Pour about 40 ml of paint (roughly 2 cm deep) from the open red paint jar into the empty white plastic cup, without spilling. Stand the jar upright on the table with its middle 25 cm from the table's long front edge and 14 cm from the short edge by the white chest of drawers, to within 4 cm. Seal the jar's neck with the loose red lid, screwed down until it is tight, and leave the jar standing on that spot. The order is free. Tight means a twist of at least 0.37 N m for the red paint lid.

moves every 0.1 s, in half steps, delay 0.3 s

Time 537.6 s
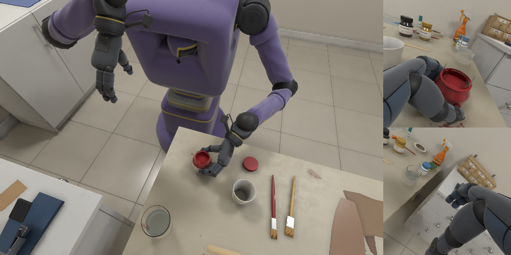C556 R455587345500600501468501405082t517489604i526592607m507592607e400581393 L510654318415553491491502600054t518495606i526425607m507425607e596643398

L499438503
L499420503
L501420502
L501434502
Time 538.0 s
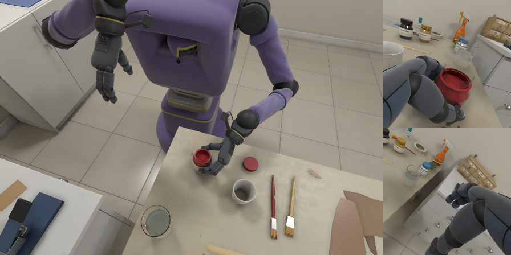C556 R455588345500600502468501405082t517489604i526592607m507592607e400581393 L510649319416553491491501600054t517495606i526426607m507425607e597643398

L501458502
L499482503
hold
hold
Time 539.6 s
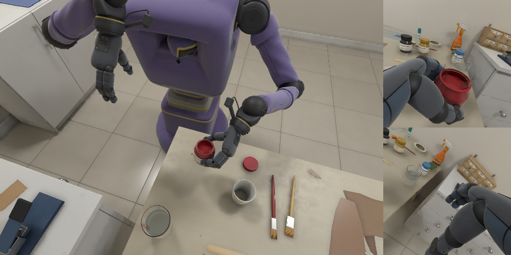C556 R455587345500600501468501405082t517489604i526592607m507592607e400581393 L511633317417554490491504600053t517495606i526426607m507425607e598638391

L568488447483498481500
L568490447482498480500
L562492448482498480500
L561496446483498481500t502466494i500524495m500514498
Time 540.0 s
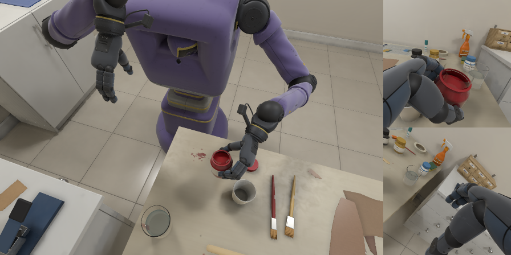C556 R455587345500600501468501405082t517489604i526592607m507592607e400581393 L525632306425563483491516598053t517495606i526426607m507425607e605630388

L560498449485498481500
L555498456486498482500
L545500464487498486500
L532502475491498489500
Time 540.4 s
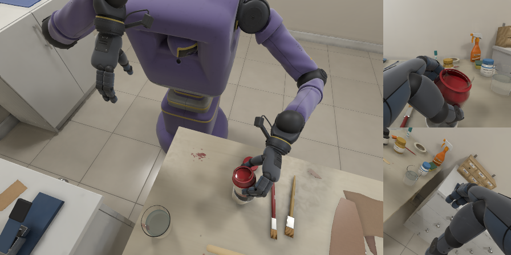C556 R455587345500600501468501405082t517489604i526592607m507592607e400581393 L539632293435571473493529595053t517495606i526426607m507426607e609622387

L524498480492498493500
L514496492496500495500
hold
hold
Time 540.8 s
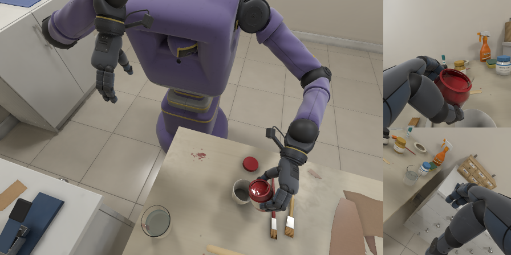C556 R455587345500600501468501405082t517489604i526592607m507592607e400581393 L548633285442574467495538592053t517495606i526426607m507426607e611619385

hold
hold
hold
hold
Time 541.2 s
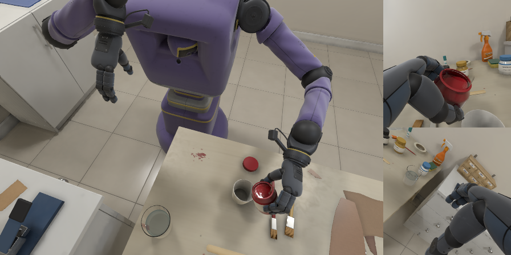C556 R455587345500600501468501405082t517489604i526592607m507592607e400581393 L550633284443575466496539592053t517495606i526426607m507426607e611618385

hold
hold
hold
hold
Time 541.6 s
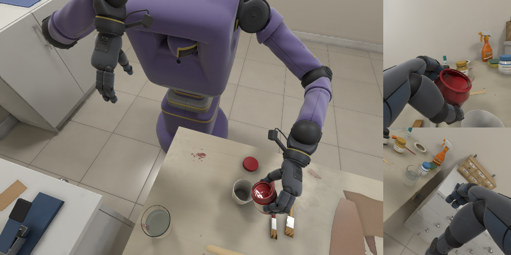C556 R455587345500600501468501405082t517489604i526592607m507592607e400581393 L550633284443575466496539592053t517495606i526426607m507426607e611618385

L499500507496500495500
L500506509493500490500
L499510507490500487500
L502512504486500484500
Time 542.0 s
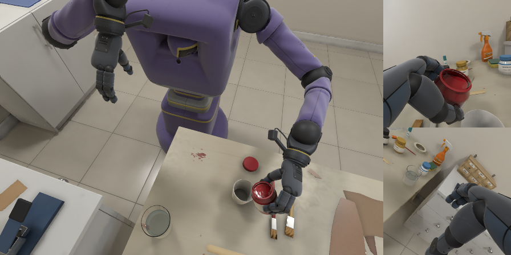C556 R455587345500600501468501405082t517489604i526592607m507592607e400581393 L550633284443575466496539592053t517495606i526426607m507426607e611618385

L501514502485500481500
L501512502484500479500
L501508502483500477500
L503504501483500477500
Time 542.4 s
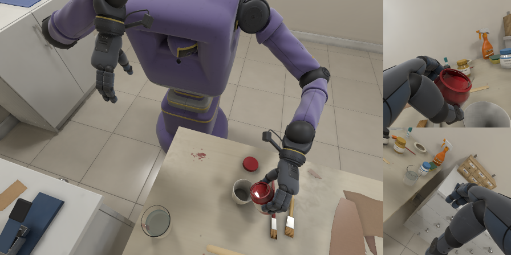C556 R455587345500600501468501405082t517489604i526592607m507592607e400581393 L550636285452577459501547588053t517495606i526426607m507426607e611620386

L501500502485500481500
L500498504486500482500
L500496504486500482500
L499496503486500484500
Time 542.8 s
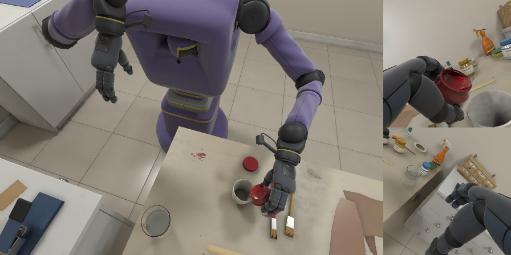C556 R455587345500600501468501405082t517489604i526592607m507592607e400581393 L551639284465579449510557582053t517495606i526426607m507426607e609624388

L499496503489500485500
L499496503489500485500
L497494503490500487500
L497494503491500489500
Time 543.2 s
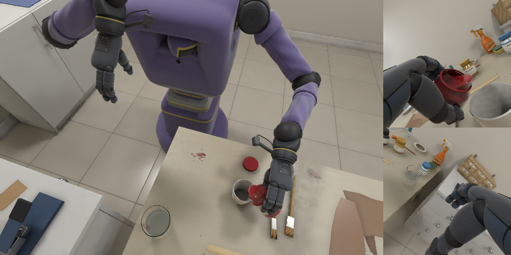C556 R455587345500600501468501405082t517489604i526592607m507592607e400581393 L551639284474577441517563576053t517495606i526426607m507426607e607627389

L500492504491500489500
L500494504491500491500
L497494503494500492500
L497494503494500492500
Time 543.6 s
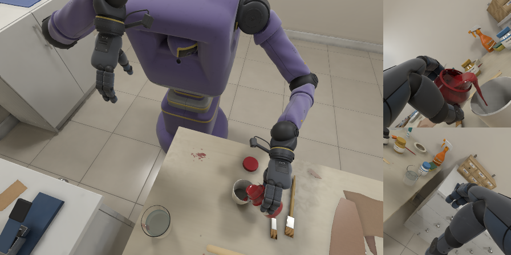C556 R455587345500600501468501405082t517489604i526592607m507592607e400581393 L552639284482574436523567571053t517495606i526426607m507426607e606629390

L497494503494500492500
L500496504495500494500
hold
L499494503497500497500
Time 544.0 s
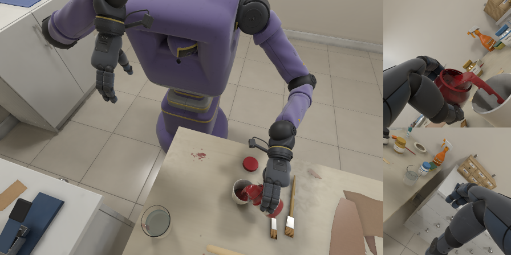C556 R455587345500600501468501405082t517489604i526592607m507592607e400581393 L552638284486572432528568567053t517495606i526426607m507426607e606630390

hold
hold
hold
hold
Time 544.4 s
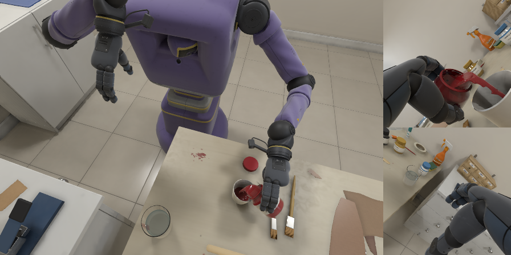C556 R455587345500600501468501405082t517489604i526592607m507592607e400581393 L552638284489571430530569565053t517495606i526426607m507426607e605631391

hold
hold
hold
hold
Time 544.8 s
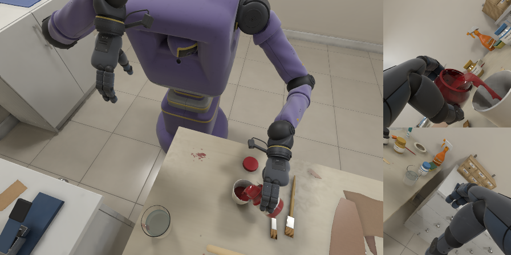C556 R455587345500600501468501405082t517489604i526592607m507592607e400581393 L552638284489571430530569565053t517495606i526426607m507426607e605631391

L499498503509500511500
L501500502520500524500
L503498501521498528500
L501498502522500530500e511476486
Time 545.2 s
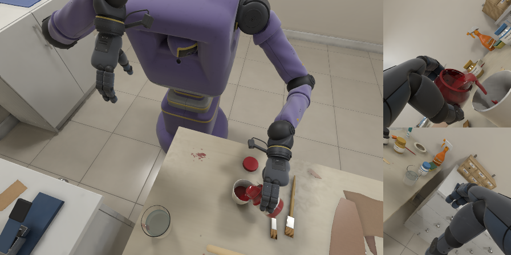C556 R455587345500600501468501405082t517489604i526592607m507592607e400581393 L551638284488571431529569566053t517495606i526426607m507426607e605631391

L499496503522500530500
L499494503520500526500
L496494502519500522500
L496488500515500519500
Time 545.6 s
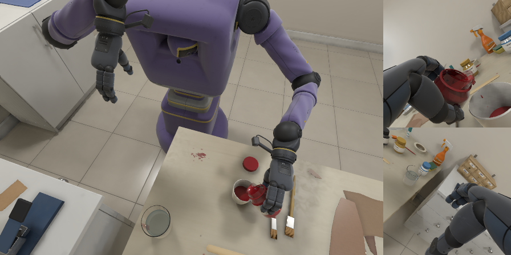C556 R455588345500600501468501405082t517489604i526592607m507592607e400581393 L551639284472577443515562577053t517495606i526426607m507426607e607627389

L496486502513500518500
L497484503513500518500
L498480505514500518500
L498478505514500518500
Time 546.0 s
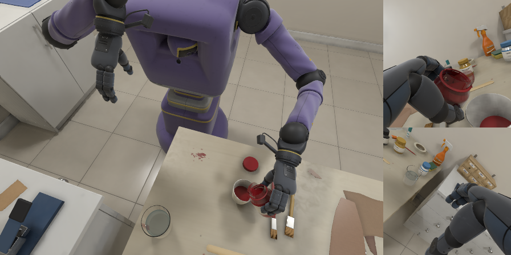C556 R455587345500600501468501405082t517489604i526592607m507592607e400581393 L550638284459579454505552585053t517495606i526426607m507426607e609623387

L496476506513500518500
L490478507513500518500
L467482510513494520500
L439488516515488524500
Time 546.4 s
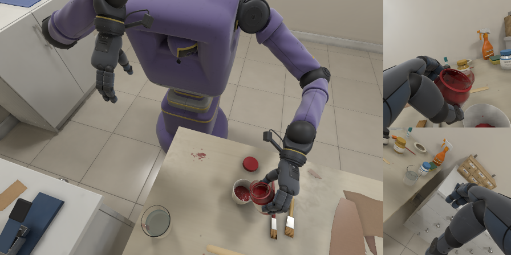C556 R455587345500600501468501405082t517489604i526592607m507592607e400581393 L550635285448577462498543590053t517495606i526426607m507426607e610620386

L419492521514484527500
L409494521514482527500e432564485
L405494523515482528500
L405496523515482528500
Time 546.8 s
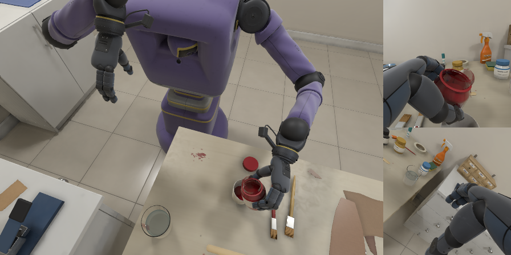C556 R455587345500600501468501405082t517489604i526592607m507592607e400581393 L540632287437571467486532594053t517495606i526426607m507426607e607623384

L405502523515484528500
L405514523514484527500
L415534521511488519500
L428554519508492512500e434536519
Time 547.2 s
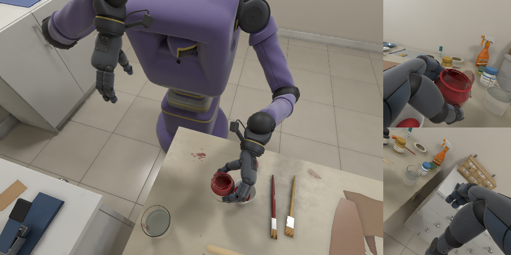C556 R455587345500600501468501405082t517489604i526592607m507592607e400581393 L519632291428560465468516593053t517495606i526426607m507426607e591637382

L449564514
L470564511501500502500
L486556508
L497540503
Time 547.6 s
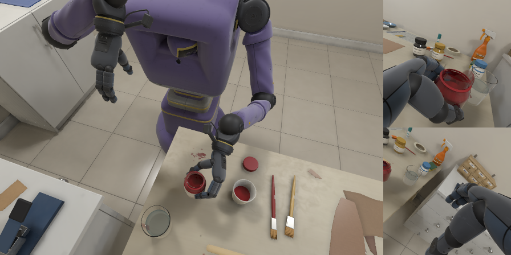C556 R455587345500600501468501405082t517489604i526592607m507592607e400581393 L502641295423553464459504591053t517495606i526426607m507426607e573648384

L501526502
L501514502
L501504502
hold
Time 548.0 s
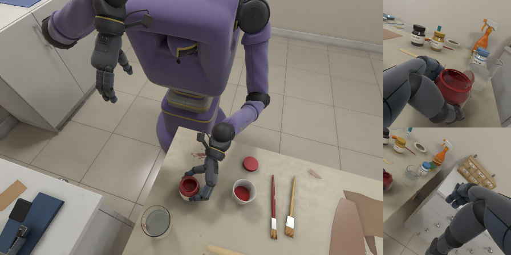C556 R455587345500600501468501405082t517489604i526592607m507592607e400581393 L499652296423553464460504591053t517495606i526426607m507426607e569651389

hold
hold
hold
hold
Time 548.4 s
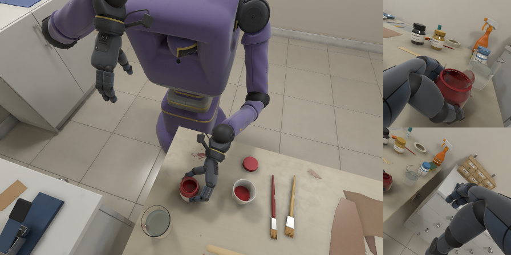C556 R455587345500600501468501405082t517489604i526592607m507592607e400581393 L499654296423553464460504591053t517495606i526426607m507426607e569652390

hold
L499502503t501469495i500522495m500513498
Lt500486500i500510499m500506500
Lt500501500i500499500m500499500
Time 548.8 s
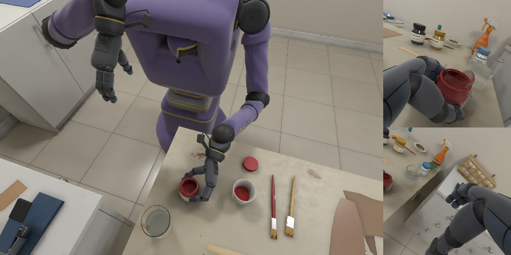C556 R455587345500600501468501405082t517489604i526592607m507592607e400581393 L499654296423553464460504591053t517495606i526426607m507426607e569652390

Lt500503500i500497500m500497500
Lt500504500i500495500m500495500
Lt499512499i500487500m500487500
L501496502t500513499i500485500m500484500
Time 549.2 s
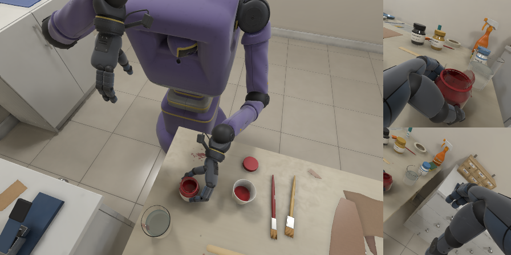C556 R455587345500600501468501405082t517489604i526592607m507592607e400581393 L499654296423553464460504591056t518497606i526425607m507425607e569652390

Li500490500m500490500
Lt500503499
hold
hold
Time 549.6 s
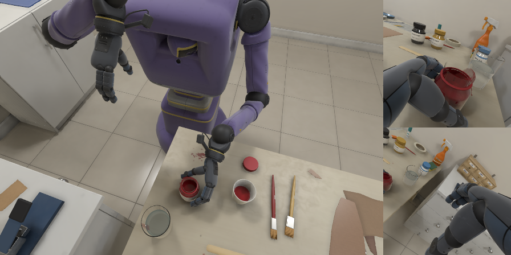C556 R455587345500600501468501405082t517489604i526592607m507592607e400581393 L499654296423553464460504591081t517508605i526411607m507411607e569652390

R503504497498500495500e493504503 L510482507
R508514488494502487500e485506507 L525464513
R514528478490502478500e478510510 L541444519
R517538470490502472500e476522511 L553430525502500495500
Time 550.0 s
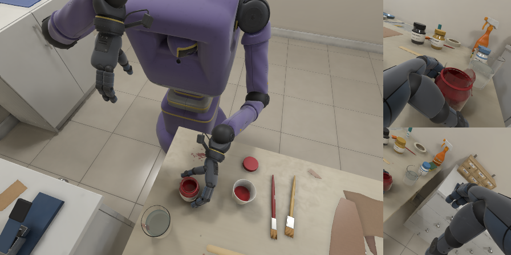C556 R455588345501600501468501405082t517489604i526592607m507592607e400581393 L499654296423553464460503591082t517509604i526410607m507410607e569652390

R519544465488502468500e483542510 L558428527507500486500
R521546464487504466500 L557436529511500475500
R522548466487504466500 L554452528514500467500
R521546464486502465500 L549470526516500467500e542454466
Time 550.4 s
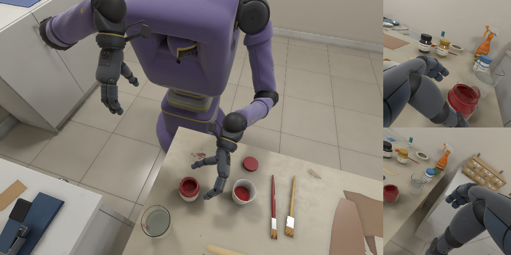C556 R459594339518598494466501406082t517489604i526592607m507592607e396584395 L509642300425556464460504591082t517509604i526410607m507410607e577649390

R521546464486502465500 L548480524516502467500e537456470
R520546467485504467500 L549488526516502467500
R520546467485504467500 L551492525516500467500
R521546464487502466500 L551494525516500467500
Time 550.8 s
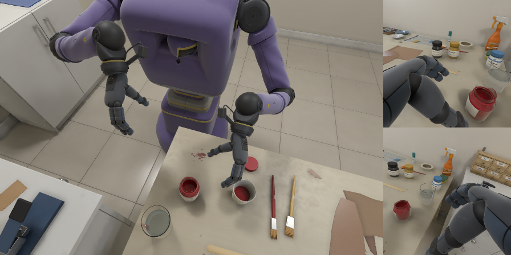C556 R464605330542589485465501406082t517489604i526592607m507592607e395597397 L521634306440575471460503592082t517509604i526410607m507410607e588640383

R521548464487502466500 L551498525516500467500
R522548466486504465500 L550506524515500465500
R524548465486504465500e527558516 L547510523513502466500
R528552464485504467500e535554515 L546516525514502467500
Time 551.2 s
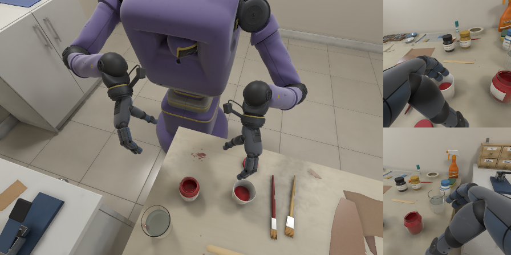C556 R469615321562574476463501407082t517489604i526592607m507592607e396611401 L534633311461590481461503592082t517509604i526410607m507410607e595632380

R529560463485504467500 L544522524515500469500
R532564464487504466500 L538526520513500475500
R530568469490502472500 L529530516511500480500
R528564474491502480500 L523528512506500484500
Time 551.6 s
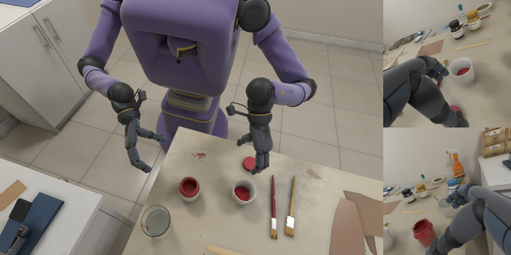C556 R475626313578553467461501408082t517489604i526592607m507592607e402624404 L545637317485599492463502593082t517509604i526410607m507410607e600627379

R522552481495502489500 L514518507504500489500
R517540490
R510524498 L499498503
hold
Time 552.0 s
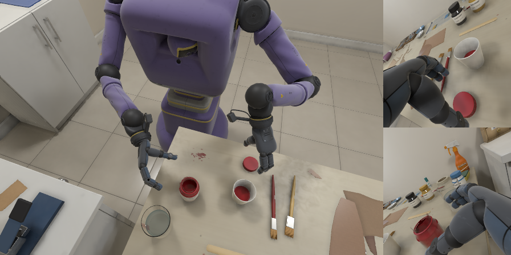C556 R481641306586535463460502409082t517489604i526592607m507592607e414634407 L552643319499600498463502593082t517509604i526410607m507410607e603625381

hold
hold
hold
hold
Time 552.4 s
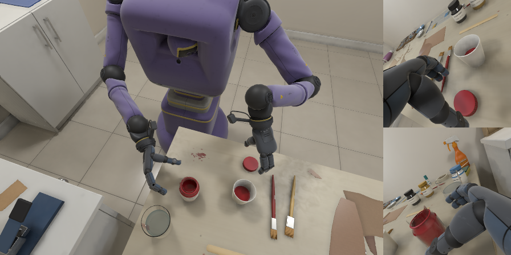C556 R483646305586535463459502409082t517489604i526592607m507592607e419636407 L552644320500600499463501593082t517509604i526410607m507410607e603625381

R497492503
L501496502
hold
hold
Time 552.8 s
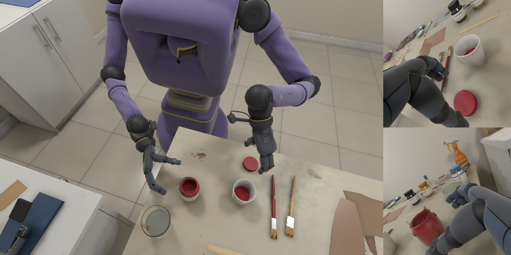C556 R483646305586535462459502409082t517489604i526592607m507592607e419636407 L552644320500600499463501593082t517509604i526410607m507410607e603625381

hold
R514504496 L499512503t500494502i500504500m500504500
R527512488e527484481 L502526504
R538518481e538474472 L502536505t500495501i500504500m500504500
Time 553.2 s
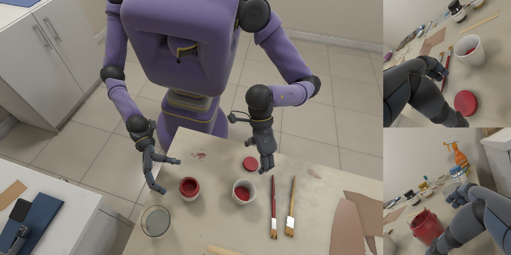C556 R483645305586535462459502409082t517489604i526592607m507592607e418635407 L552644319500600499463501593082t517509604i526410607m507410607e603625381

R543522479e548470470 L502538505t500499500i500499500m500499500
R544518480e554470474 L500540504t500494501i500503500m500501500
R537514484e554472478 L502534504t499500500m500502500
R528508490e545476484 L500524504t500494501i500505500
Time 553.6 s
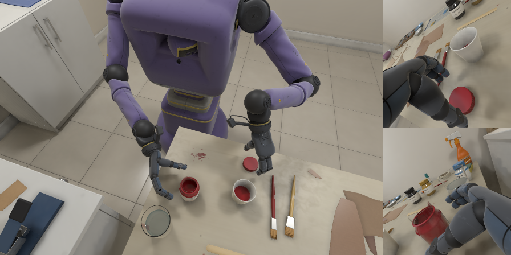C556 R490649301586535463459502409082t517489604i526592607m507592607e423633404 L553650320500600499463501593075t517504606i526414607m507414607e604626383

R522502495e534480489 L500518504t500487501i500509500m500504500
R511500500e521488493 L499508503t500498500i500502500m500501500
Re509494496 Lt500505499i500499500
hold
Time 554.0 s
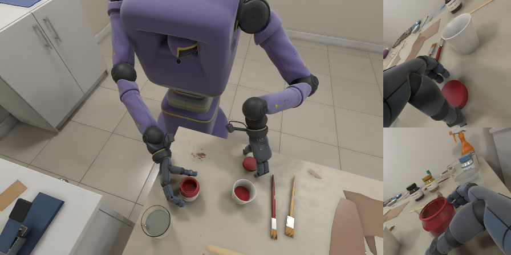C556 R497652297586535463459502409082t517489604i526592607m507592607e434628400 L553658320500600499463501593069t517501606i526416607m507416607e605628386

hold
hold
hold
R500496504
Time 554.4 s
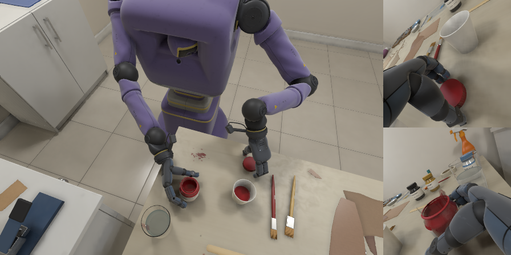C556 R498652297586535462459502409082t517489604i526592607m507592607e436626399 L553659320500600499463501593069t517502606i526417607m507417607e605628386

hold
hold
Rt500511501i500488500m500488500 Lt500489500i500511500m500511500
hold
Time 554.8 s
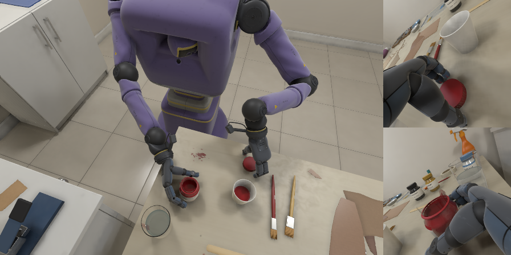C556 R498652297586535462459502409082t517489604i526592607m507592607e436627399 L553659320500600499463501593071t517503606i526416607m507416607e605628386

Rt500512501i500488500m500488500 Lt500490500i500511500m500511500
Rt500512500i500489500m500489500 L499498503t500491499i500511499m500511499
Rt500512500i500488500m500488500 Lt500490500i500512500m500512500
Rt500512500i500488500m500496500 Lt500497500i500502499m500501499
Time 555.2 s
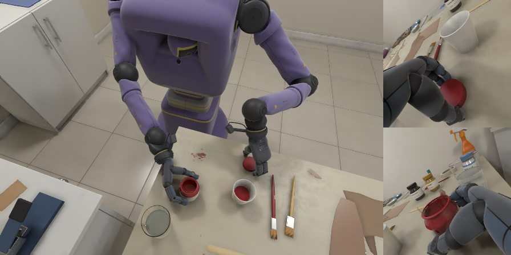C556 R498652297586535462459502409068t517499606i526582607m507582607e436627399 L553659320500600499463501593053t517494606i526425607m507425607e605628386

Rt500506500i500497499m500499499 Lt501485499i500508498m500503499
Rt501518499i500490498m500496499 Lt502472495i500515495m500506498
Rt501529496i500482497m500491499 Lt502469494i500519495m500509498
Rt501531495i500479496m500489499 Lt503469493i500522494m500513498
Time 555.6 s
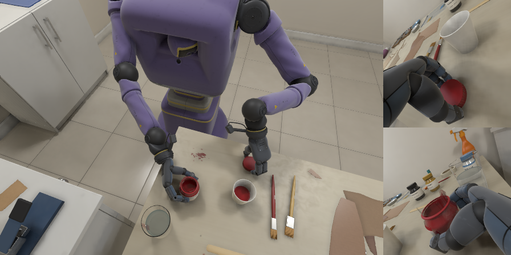C556 R498652297586535462459502409055t517504606i526575607m507575607e436627399 L553659320500600499463501593047t517493606i526430607m507430607e605628386

R498496505t501532494i500477495m500487498
hold
L499490503t503469493
R499498503 L499478503
